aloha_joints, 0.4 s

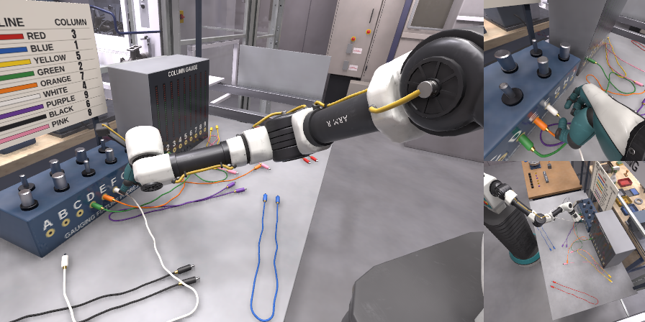R joints -7 57 81 20 -71 131, 357 -691 64, 45 -9 -89, -46 -87 -15, 10, tips 17 29 106, 17 65 108, 7 44 73, -10 39 63, -22 40 56. Torso joints 430. Base. Camera 330 -18 515, -36 -80 -48, -92 38 8
[-0.122, 0.994, 1.419, 0.354, -1.246, 2.291, 0.11, 0.017, 0.029, 0.106, 0.017, 0.065, 0.108, 0.007, 0.044, 0.073, -0.010, 0.039, 0.063, -0.022, 0.040, 0.056, 0.430, 0.000, 0.000, 0.000]

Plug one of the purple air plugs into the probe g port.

[-0.113, 1.053, 1.441, 0.489, -1.324, 1.944, 0.11, 0.017, 0.029, 0.107, 0.017, 0.065, 0.108, 0.007, 0.044, 0.074, -0.010, 0.040, 0.065, -0.021, 0.040, 0.058, 0.430, 0.000, 0.000, 0.000]
